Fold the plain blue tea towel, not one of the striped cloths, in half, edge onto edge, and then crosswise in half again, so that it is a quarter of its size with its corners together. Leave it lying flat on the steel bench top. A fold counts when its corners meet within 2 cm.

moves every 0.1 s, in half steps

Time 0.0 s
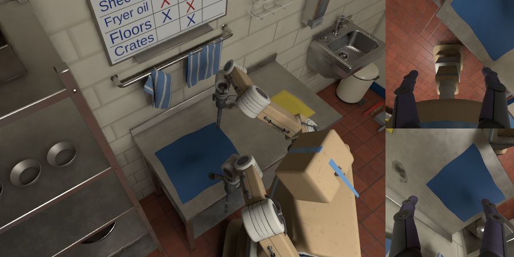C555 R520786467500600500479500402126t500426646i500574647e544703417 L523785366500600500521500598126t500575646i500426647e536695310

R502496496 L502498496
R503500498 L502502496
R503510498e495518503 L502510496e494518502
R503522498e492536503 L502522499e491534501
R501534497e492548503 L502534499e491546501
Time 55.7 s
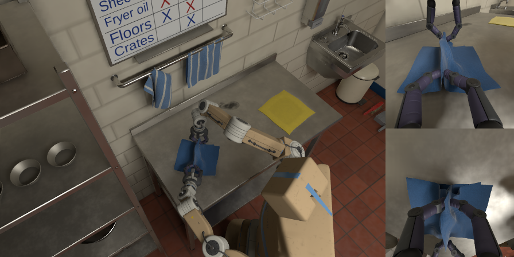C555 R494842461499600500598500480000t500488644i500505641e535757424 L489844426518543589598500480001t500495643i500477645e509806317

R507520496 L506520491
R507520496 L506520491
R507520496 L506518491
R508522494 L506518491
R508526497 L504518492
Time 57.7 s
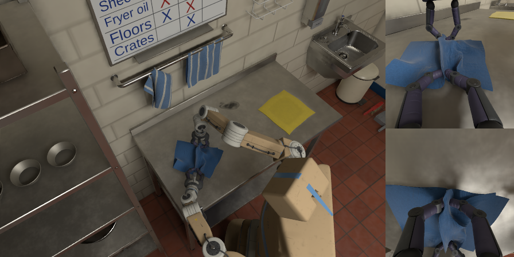C555 R495851460499600500598501480002t500487645i500506643e532761422 L491851425518542589598501480003t500499645i500480645e508808314

Rt500444504i500559508 L496506493t500570505i500454504
Rt500439500i500569500 Lt500567500i500449500
R503514498t500450490i500565489 L501508497t500556488i500457493
Rt500477492i500552483 L500508500t500540483i500475493
Rt500494498i500531484 L500506500t500529484i500480492
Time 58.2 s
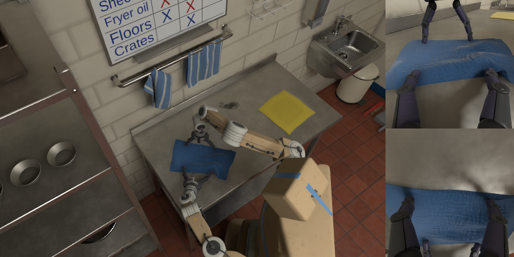C555 R495851460500600500598500480126t500418643i500588640e532762422 L489852425518542589598500480126t500584641i500428648e508808314

R501500497i500509495 L498504497i500485493
Rt500505502i500487507 L498502497t500505496i500488494
Rt500507502i500480511 L498500497t500496502i500493497
Rt500507502i500484508 Lt500492505i500496498
Rt500507502i500490504 L499500496t500489507i500499500
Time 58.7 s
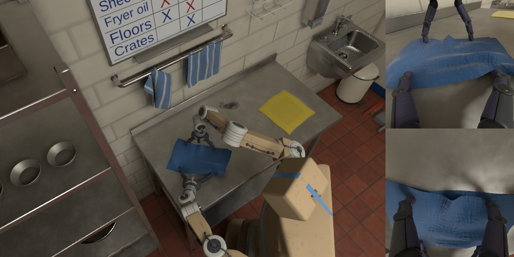C555 R495851460499600500598501480126t500423644i500580644e532761422 L488852425518542589598500480126t500588638i500417643e509808316

Rt500506502i500491503 L498500497t500489507i500502501
R501500497t500505502i500492503 L498498497t500489507i500504502
Rt500504502i500492503 L499498498t500491506i500505502
Rt500503502i500493503 L499500498t500492504i500506502
Ri500493503 Lt500493503i500506502
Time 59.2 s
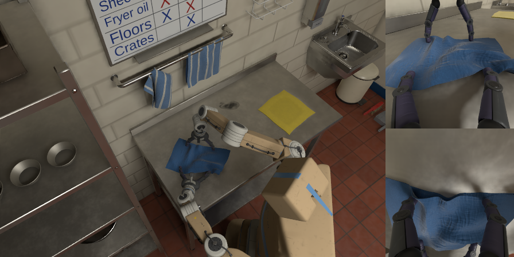C555 R495851460499600500598501480126t500426646i500575646e532761422 L487852425518542589598500480126t500576646i500421644e510807317

Ri500493503 Lt500494502i500506502
Li500506503
Ri500493503
Rt500502501 Li500506503
hold
Lt500499500i500506502
hold
Rt500501501
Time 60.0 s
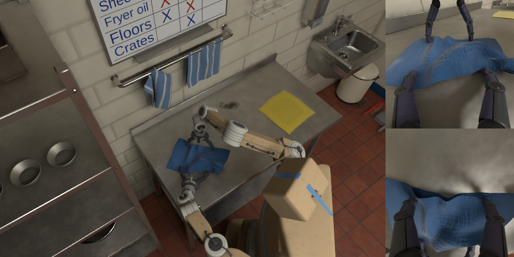C555 R495851460499600500598501480126t500426646i500574647e532761422 L487852425518542589598501480126t500573647i500426646e510807318

Lt500499500i500505502
Lt500499500
Ri500493502 Lt500501500
Rt500501500
hold
hold
Rt500501500 Li500504501
Li500503501
hold
hold
Ri500495502 Lt500501499
hold
hold
hold
Li500502501
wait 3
R502502499 L505500497
R502496499i500496503 L505494497t500500501
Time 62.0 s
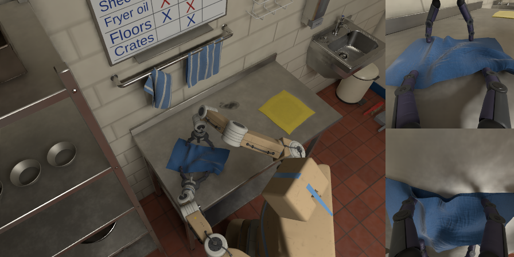C555 R495851460500600500598500480126t500426646i500573647e532761422 L487852425517542589598501481126t500575646i500427647e510807317

R502486499 L505484497
R502472499i500496502 L506468498
R502458496t500499500i500498500 L507456496i500499500
R504454495t500499500i500503498 L506452494i500498499
R502456496 L506456494
